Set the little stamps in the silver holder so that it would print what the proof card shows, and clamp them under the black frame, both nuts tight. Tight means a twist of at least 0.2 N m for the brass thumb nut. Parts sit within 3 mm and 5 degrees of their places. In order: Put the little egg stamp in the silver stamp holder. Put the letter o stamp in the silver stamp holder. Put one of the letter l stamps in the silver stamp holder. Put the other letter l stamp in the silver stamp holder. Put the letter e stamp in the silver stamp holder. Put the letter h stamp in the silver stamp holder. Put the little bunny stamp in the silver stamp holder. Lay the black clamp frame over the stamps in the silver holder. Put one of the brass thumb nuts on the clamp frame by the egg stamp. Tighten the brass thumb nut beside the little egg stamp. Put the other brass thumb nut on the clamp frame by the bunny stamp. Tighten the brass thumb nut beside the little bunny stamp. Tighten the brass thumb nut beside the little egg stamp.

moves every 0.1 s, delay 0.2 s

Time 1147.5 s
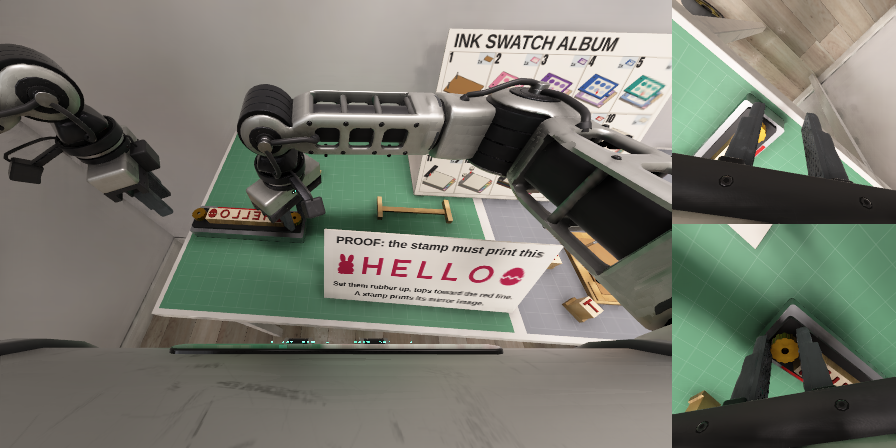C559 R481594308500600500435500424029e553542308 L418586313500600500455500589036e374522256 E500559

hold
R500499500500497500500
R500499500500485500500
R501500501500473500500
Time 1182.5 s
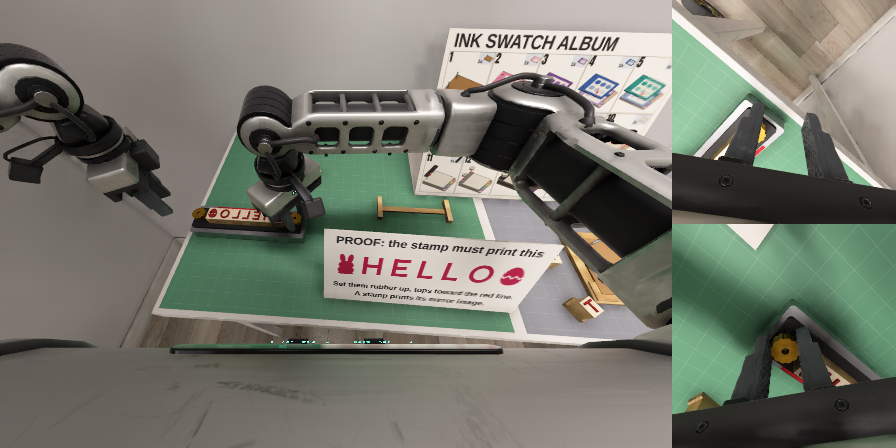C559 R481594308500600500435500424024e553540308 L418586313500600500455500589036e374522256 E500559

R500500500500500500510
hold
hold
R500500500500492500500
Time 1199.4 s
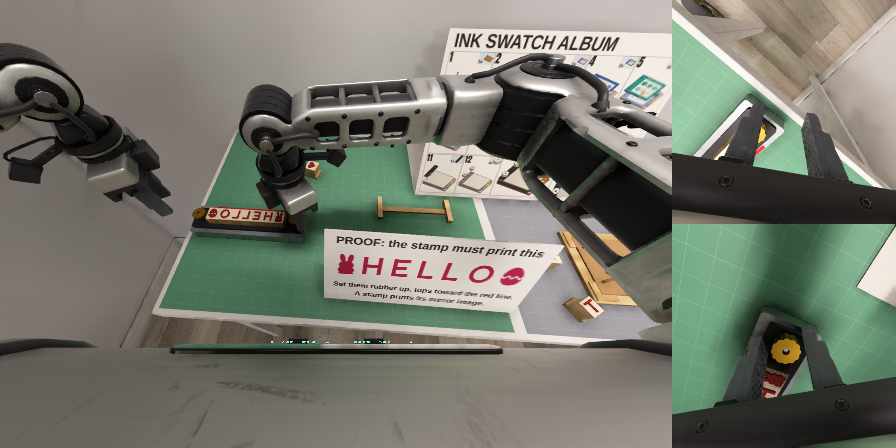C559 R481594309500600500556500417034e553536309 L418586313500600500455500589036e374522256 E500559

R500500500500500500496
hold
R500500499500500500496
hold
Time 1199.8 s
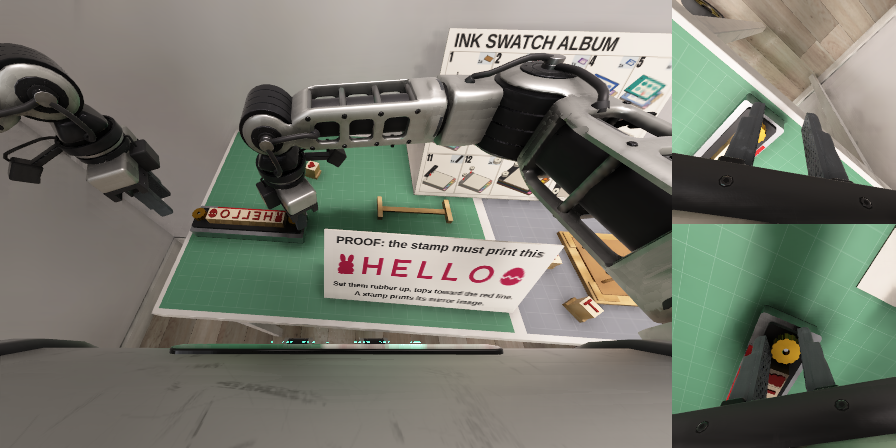C559 R481594309500600500556500417027e553536309 L418586313500600500455500589036e374522256 E500559

R499500500500500500496
hold
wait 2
R500500499500511500500
R500500499500521500500
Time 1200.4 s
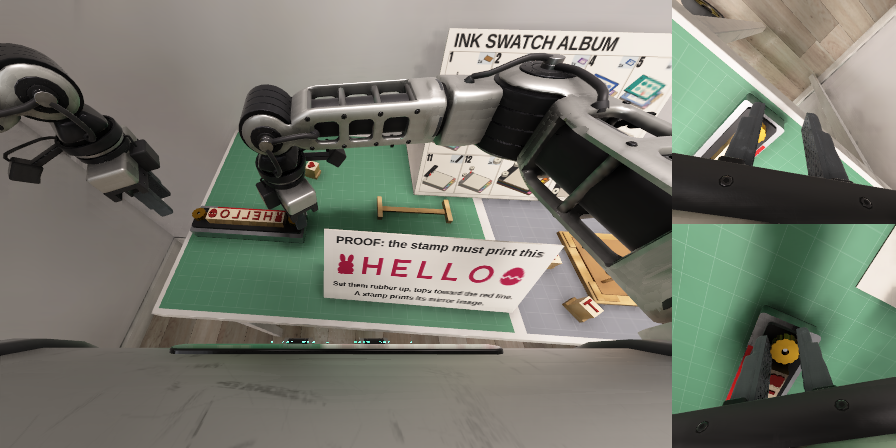C559 R481594309500600500556500417025e553536309 L418586313500600500455500589036e374522256 E500559

R500500499500525500500
R500500499500524500500
R500500499500518500500
R500500499500511500500
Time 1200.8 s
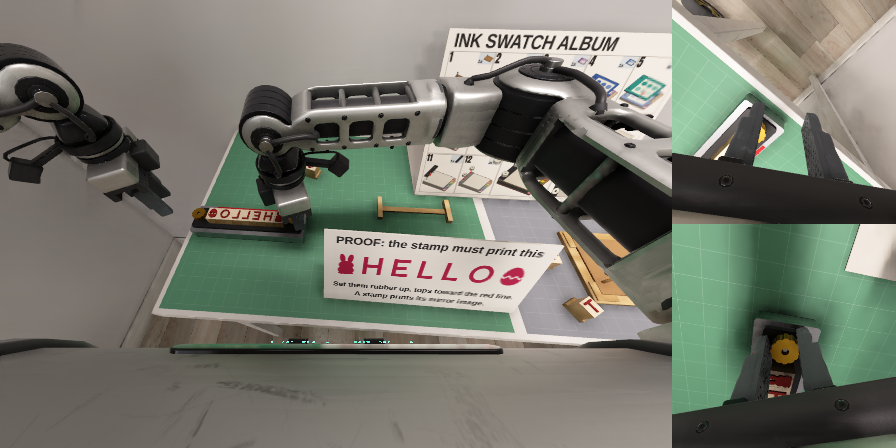C559 R481594309500600500526500403025e553537309 L418586313500600500455500589036e374522256 E500559

R500500500500509500500
R500500500500508500500
R500500500500508500500
R500500500500508501500
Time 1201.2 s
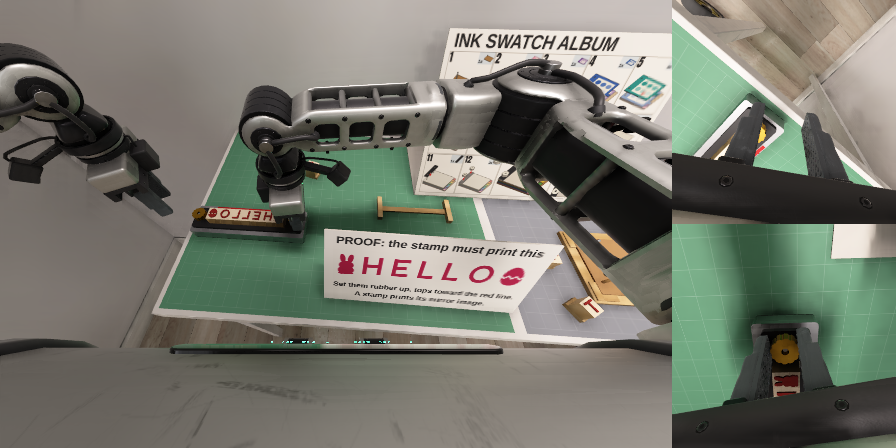C559 R481594309501600500511500401025e553537309 L418586313500600500455500589036e374522256 E500559

R500500500500509501500
R500500500500509500500
R500500500500508500500
R500500500500508500500
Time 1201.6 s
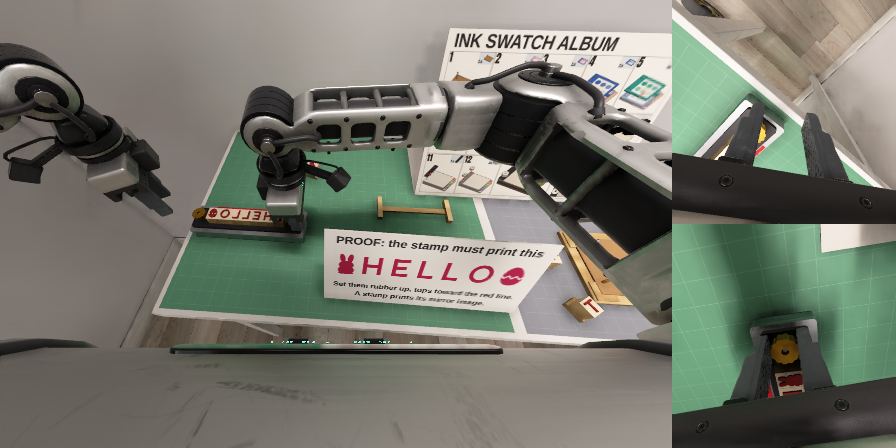C559 R481594309500600500498500400025e553538309 L418586313500600500455500589036e374522256 E500559

R500500500500508500500
R500500500500508500500
R500500500500509500500
R500500500500509500500
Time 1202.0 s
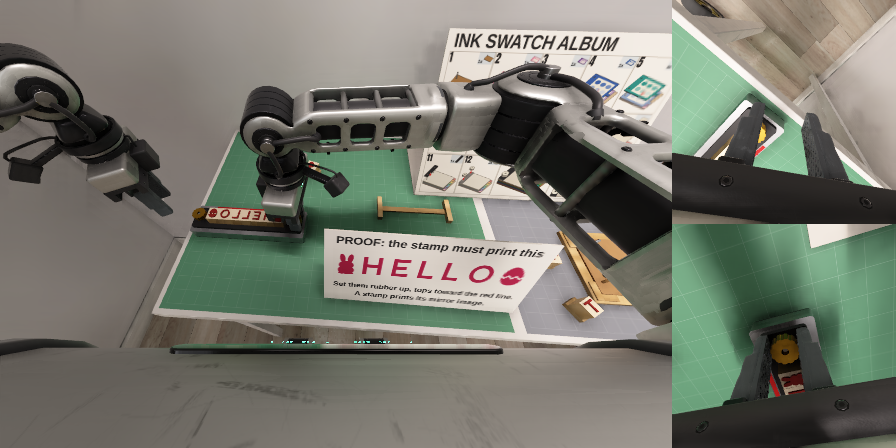C559 R481594309500600500487500401025e553538309 L418586313500600500455500589036e374522256 E500559

R500500500500508500500
R500499500500508500500
R500499500500508500500
R500499500500509500500
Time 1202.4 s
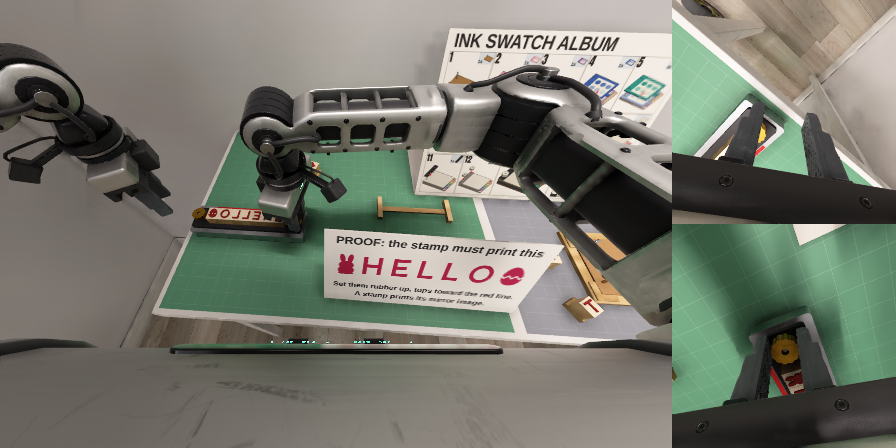C559 R481594309500600500474500403025e553539309 L418586313500600500455500589036e374522256 E500559

R500499500500515500500
R500499500500522500500
R500500500500525500500
R499500500500523500500
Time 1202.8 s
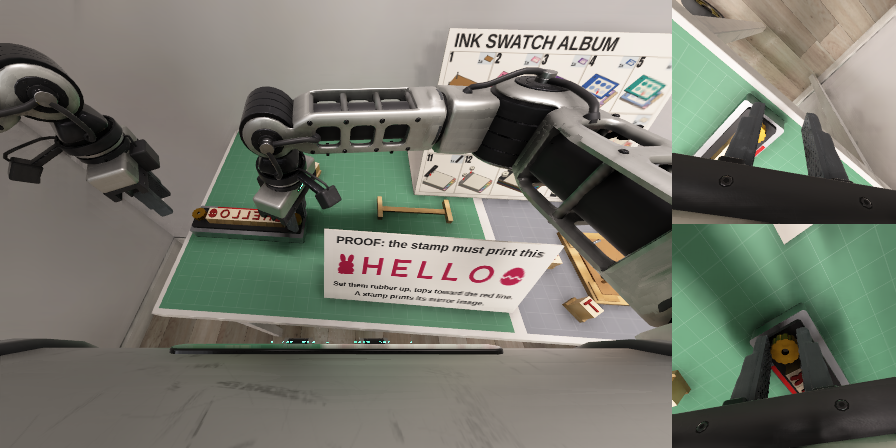C559 R481594308500600500453500411025e553539308 L418586313500600500455500589036e374522256 E500559

R499500500500514500500
R500500500500505500500
hold
hold
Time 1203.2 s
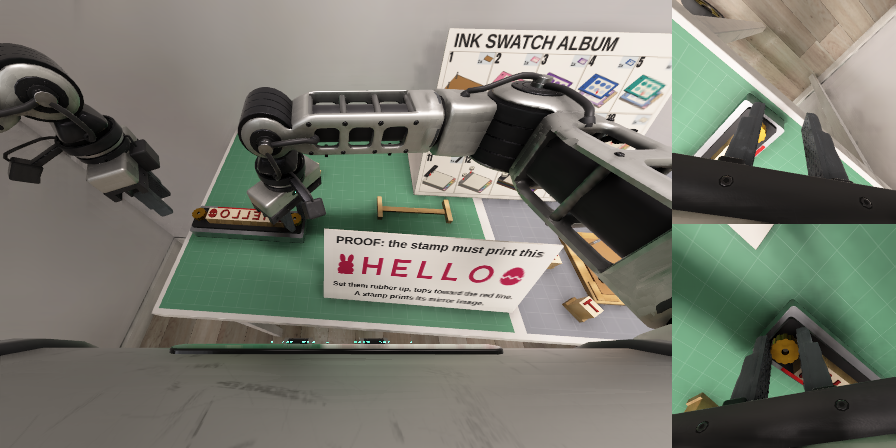C559 R481595308500600500435500424025e553540308 L418586313500600500455500589036e374522256 E500559

R500500501500500500515
R500500501500500500509
hold
hold
R500500500500492500500
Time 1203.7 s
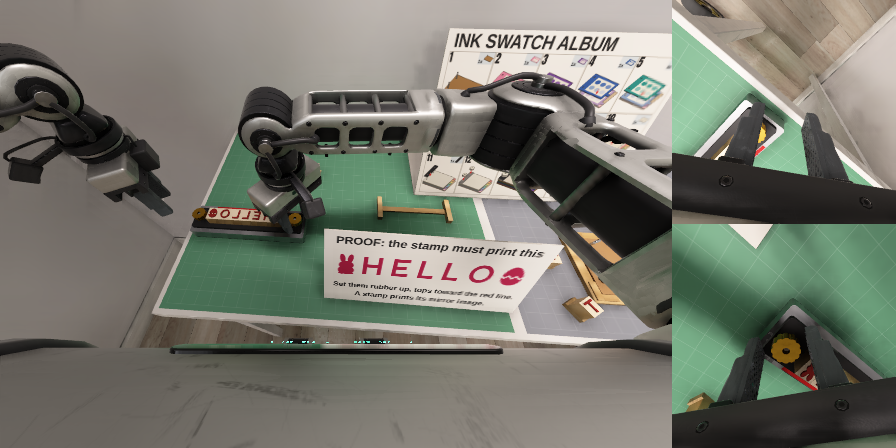C559 R481594308500600500435500424034e553540308 L418586313500600500455500589036e374522256 E500559

R500500500500479500500
R501500501500469500500
R501500501500465500500
R500499501500465500500
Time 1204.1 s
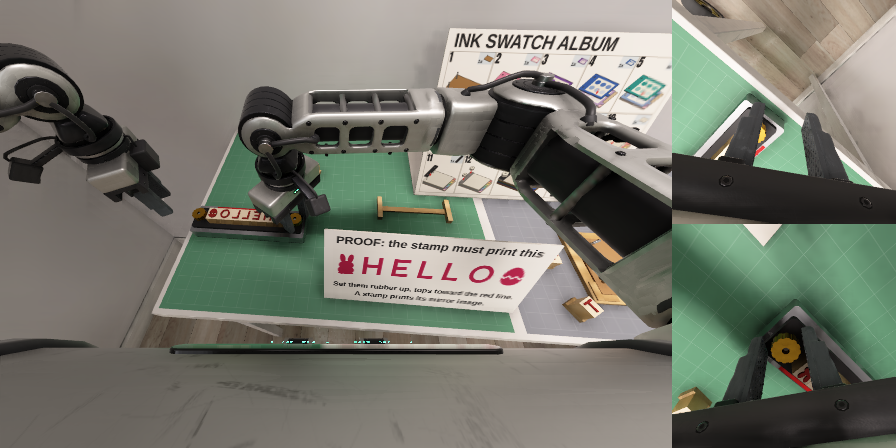C559 R481594308500600500452500412034e553539308 L418586313500600500455500589036e374522256 E500559

R500499501500466500500
R500500501500466500500
R500501501500465500500e500500500
R499500502500465500500
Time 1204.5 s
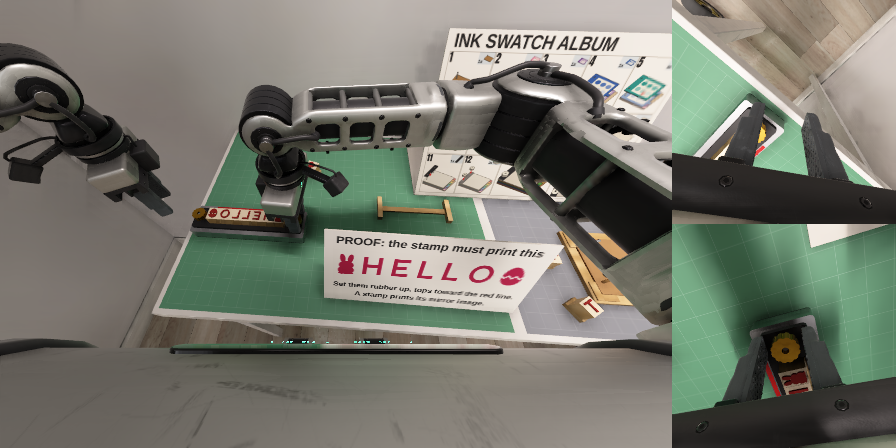C559 R481594309500600500502500400034e553537309 L418586313500600500455500589036e374522256 E500559

R499500502500466500500
R499500501500473500500
hold
R500500500500497500500
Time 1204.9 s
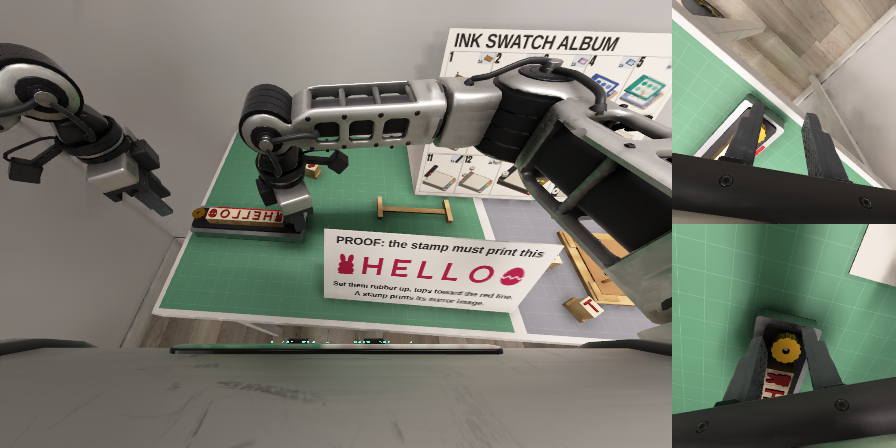C559 R481594309500600500550500413034e553536309 L418586313500600500455500589036e374522256 E500559

hold
R500500500500500500496
hold
R500500500500500500496
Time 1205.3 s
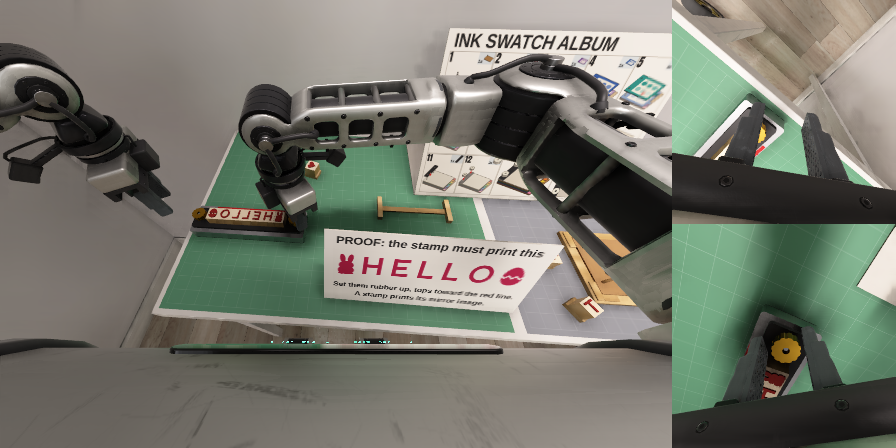C559 R481594309500600500555500417030e553536309 L418586313500600500455500589036e374522256 E500559

hold
R500500500500500500496
hold
R500500500500500500496
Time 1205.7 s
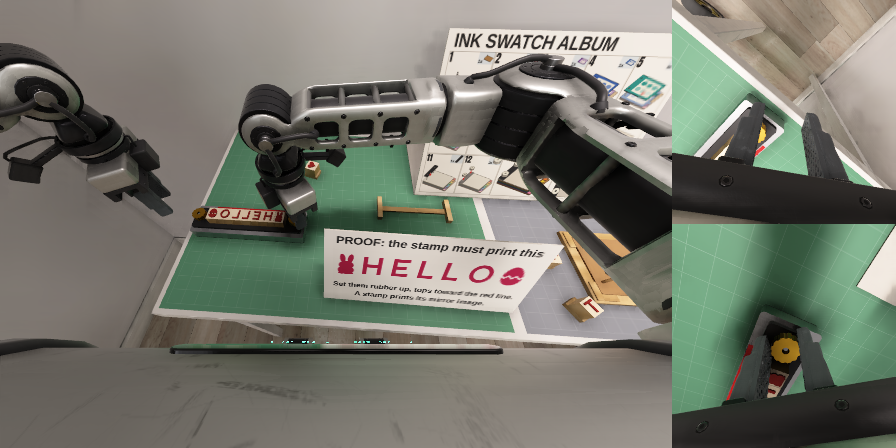C559 R481594309500600500556500417024e553536309 L418586313500600500455500589036e374522256 E500559

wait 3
R500500500500511500500
R501500500500521500500
R501500500500525500500
R501500500500524500500
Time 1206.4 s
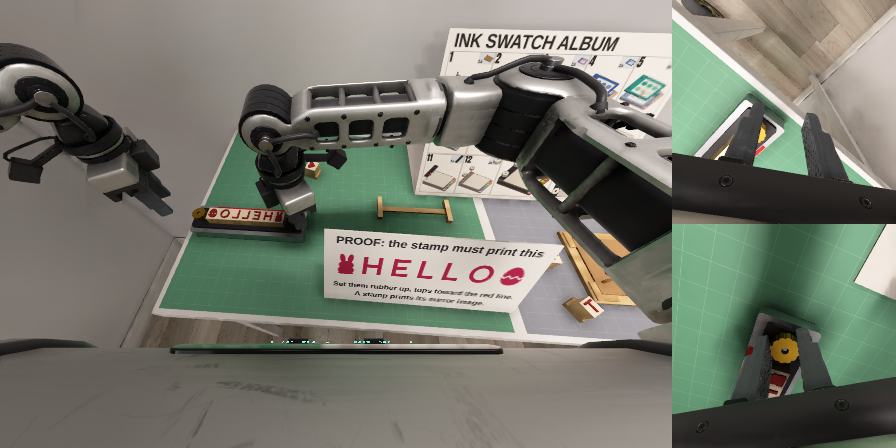C559 R481594309500600500543500409024e553537309 L418586313500600500455500589036e374522256 E500559

R501500500500518500500
R500500500500512500500
R500500500500509500500
R500500500500508500500
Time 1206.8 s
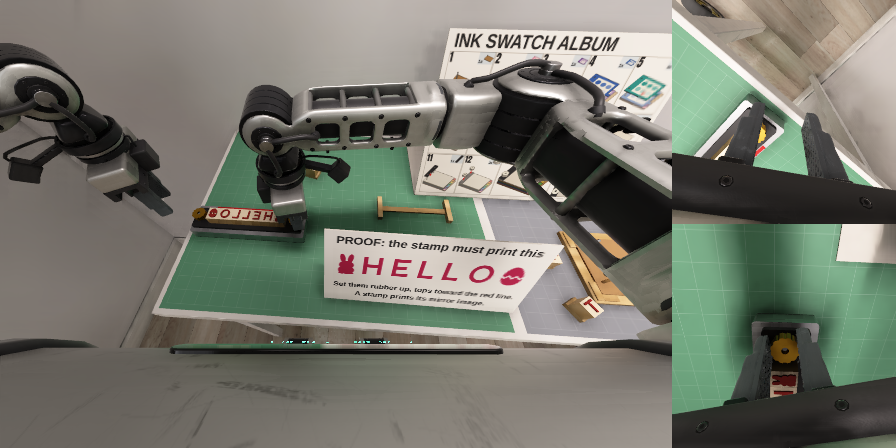C559 R481594309500600500516500401024e553537309 L418586313500600500455500589036e374522256 E500559

R500500500500508500500
R500500500500508500500
R500500500500508500500
R500500500500508500500
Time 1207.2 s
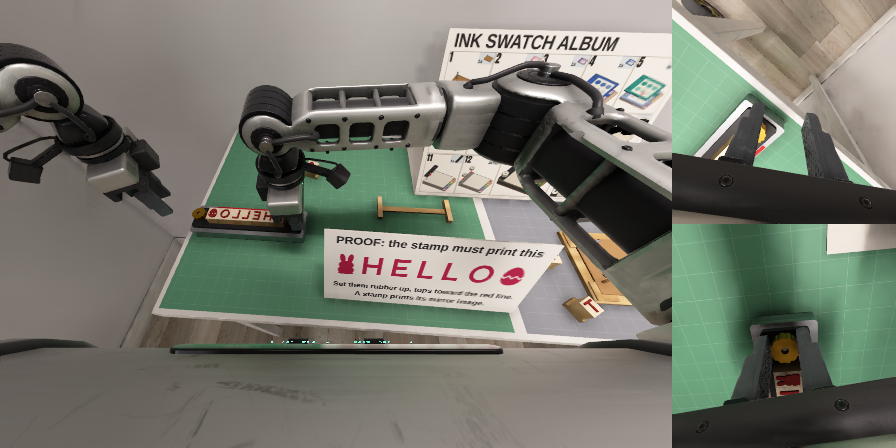C559 R481594309500600500505500400024e553538309 L418586313500600500455500589036e374522256 E500559

R500500500500508500500
R500500500500509500500
R500500500500509500500
R500500500500509500500
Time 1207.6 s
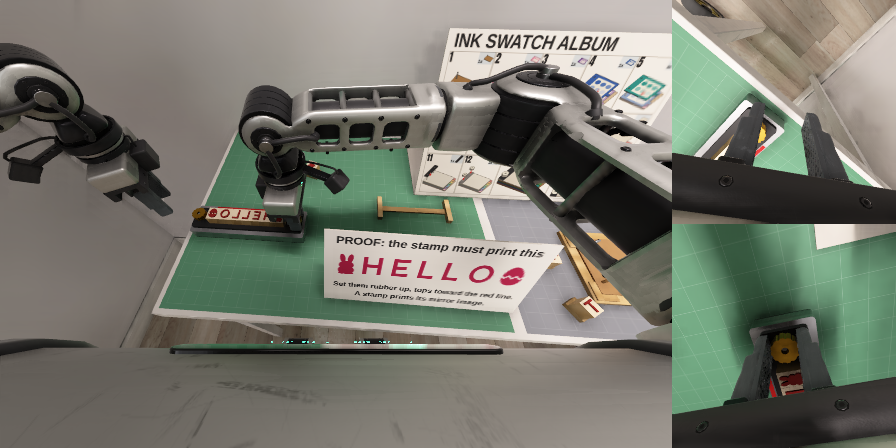C559 R481594309500600500492500400024e553538309 L418586313500600500455500589036e374522256 E500559

R500500499500515500500
R500500499500521500500
R500500499500524500500
R499500499500525500500
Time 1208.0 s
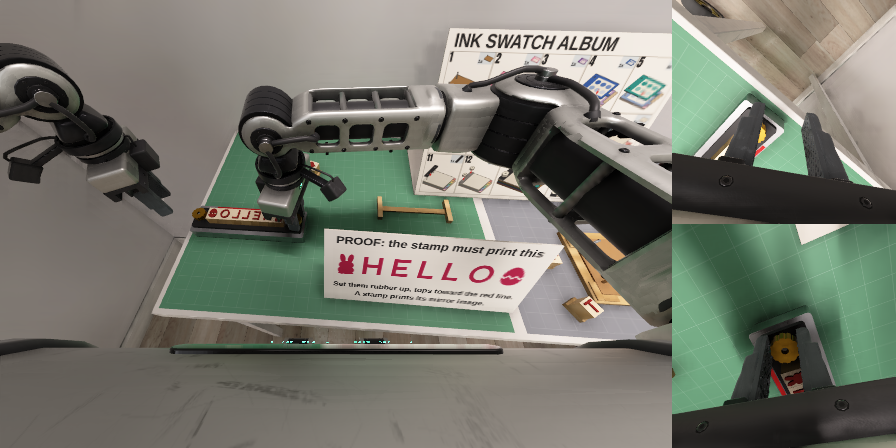C559 R481594309500600500471500404024e553539308 L418586313500600500455500589036e374522256 E500559

R499500499500525500500
R499499499500523500500
R499499499500514500500
R500499499500505500500
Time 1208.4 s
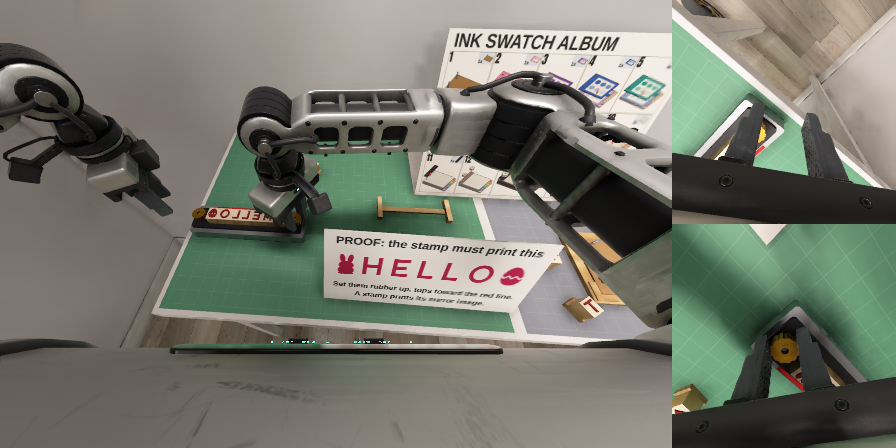C559 R481594308500600500439500421024e553540308 L418586313500600500455500589036e374522256 E500559

hold
hold
R500499499500500500514
R500499499500500500510
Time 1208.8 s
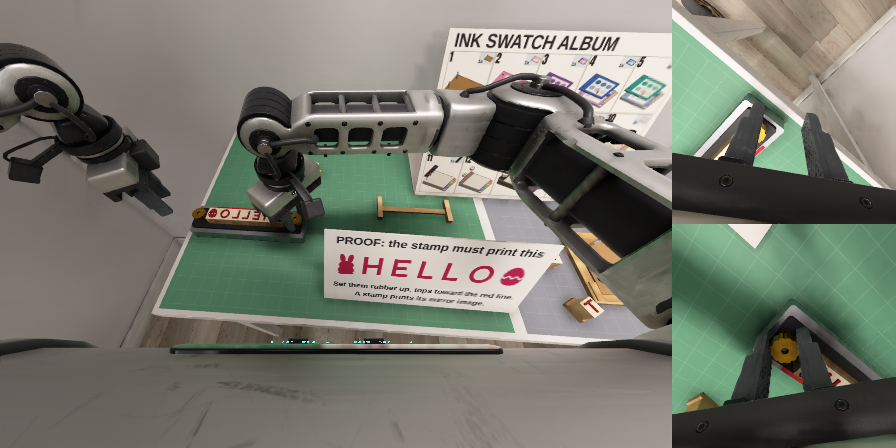C559 R481594308500600500435500424024e553540308 L418586313500600500455500589036e374522256 E500559

R500500500
hold
R500501501500493500500
R501500501500479500500
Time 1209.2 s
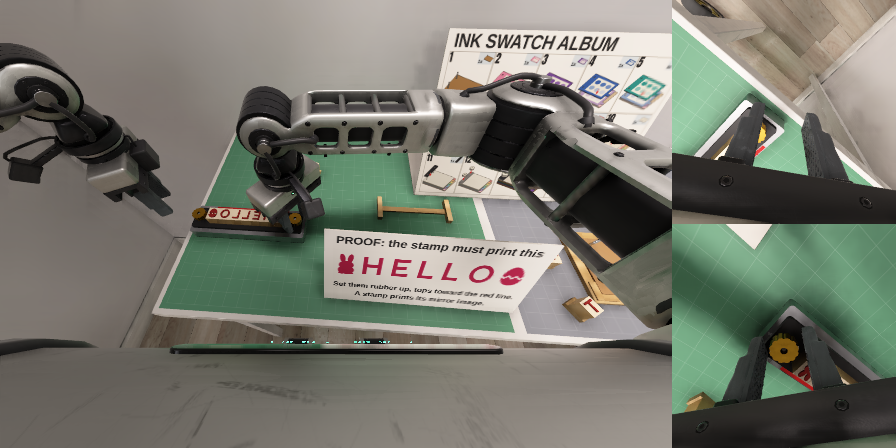C559 R481594308500600500435500424034e553540308 L418586313500600500455500589036e374522256 E500559

R501500501500469500500
R501500501500465500500
R500500501500465500500
R500500501500466500500
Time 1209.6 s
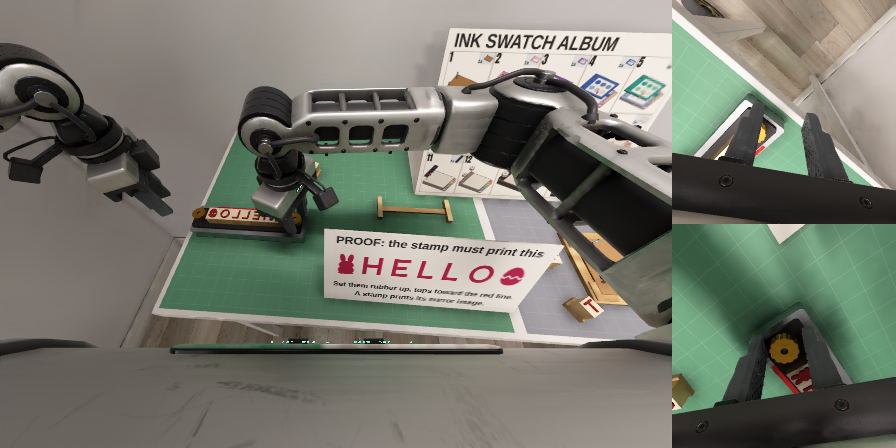C559 R481594308500600500470500405034e553539308 L418586313500600500455500589036e374522256 E500559

R500500501500466500500
R500499501500465500500
R500499502500465500500
R500500502500466500500
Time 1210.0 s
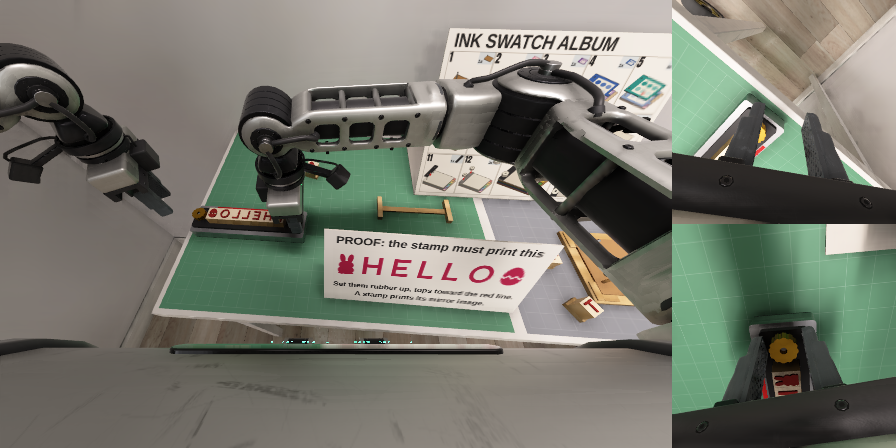C559 R481594309500600500521500402034e553537309 L418586313500600500455500589036e374522256 E500559

R500501501500473500500
hold
R500500500500497500500
hold
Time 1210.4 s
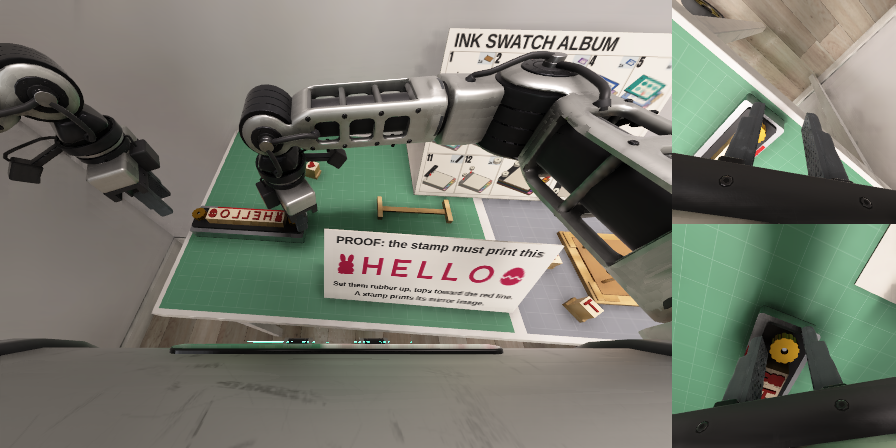C559 R481594309500600501555500417034e553535309 L418586313500600500455500589036e374522256 E500559

R500499500500500500496
hold
R500500500499500500496
hold
R500500500500500500496
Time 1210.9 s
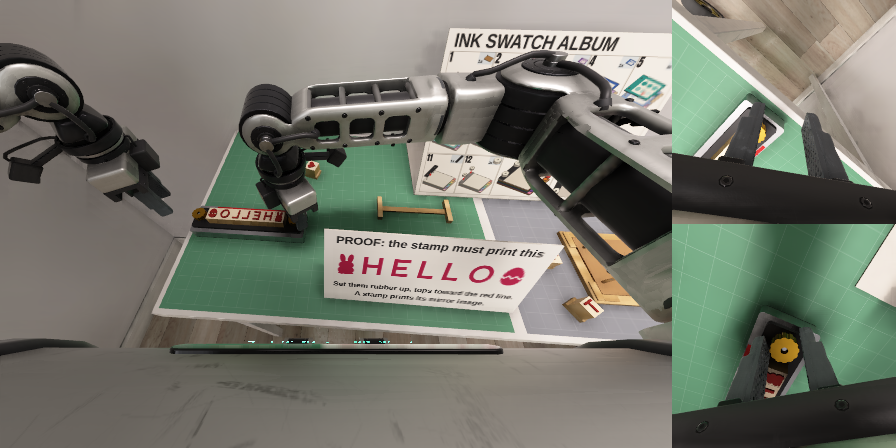C559 R481594309500600500555500417026e553535309 L418586313500600500455500589036e374522256 E500559

hold
hold
hold
R500500499500500500496
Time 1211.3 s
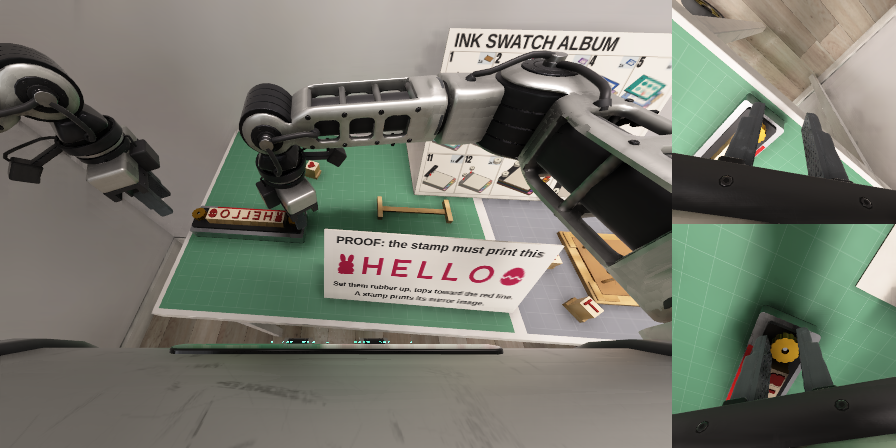C559 R481594309500600500555500417025e553535309 L418586313500600500455500589036e374522256 E500559

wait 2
R500500499500510500500
R501500499500521500500
R501500499500525500500
R501500499500525500500
R501500499500525500500
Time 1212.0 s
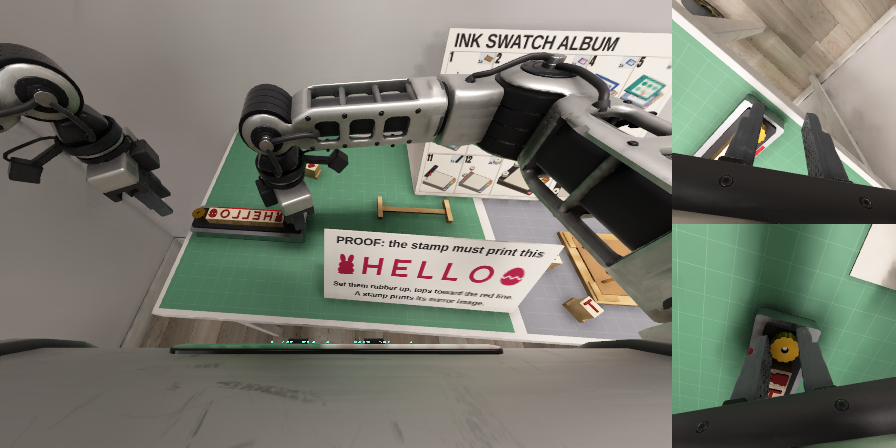C559 R481594309500600500534500406025e553536309 L418586313500600500455500589036e374522256 E500559

R501500499500525500506e500506499
R500500499500525500500
R500500499500524500500
R500500499500518500500
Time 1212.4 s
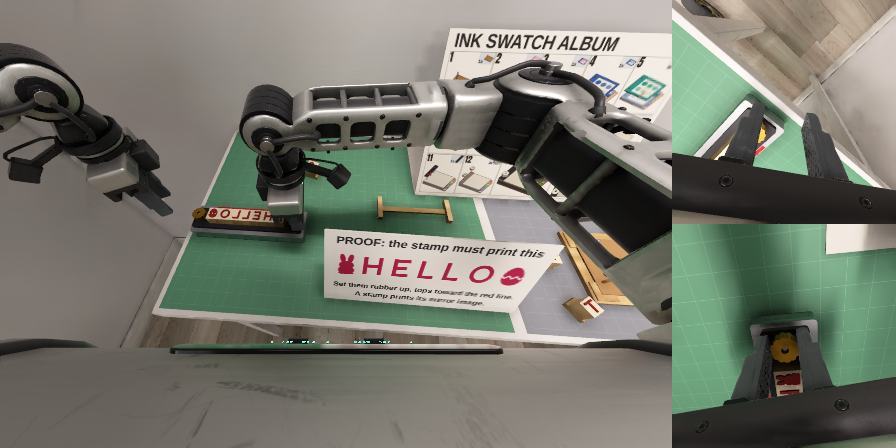C559 R481594309500600500498500400024e553538309 L418586313500600500455500589036e374522256 E500559

R500500499500512500500
R500500499500509500500
R500500499500508500500
R500500500500508500500
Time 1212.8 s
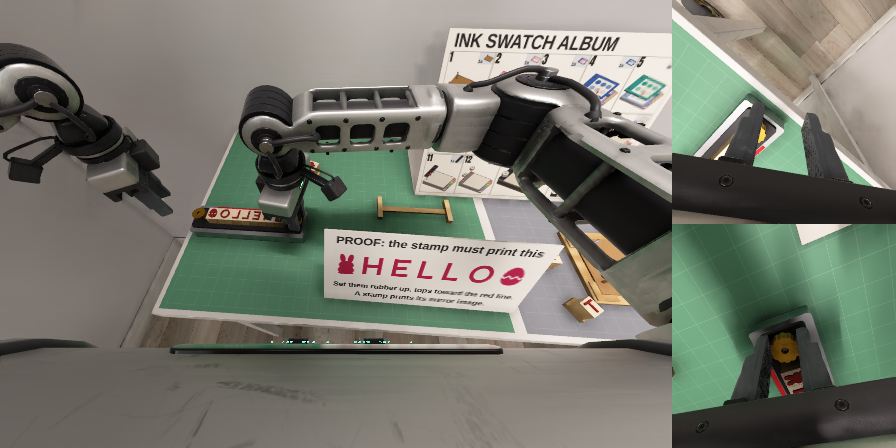C559 R481594308500600500477500403024e553539308 L418586313500600500455500589036e374522256 E500559

R500500500500508500500
R500500500500508500500
R500500499500508500500
R500500499500508500500
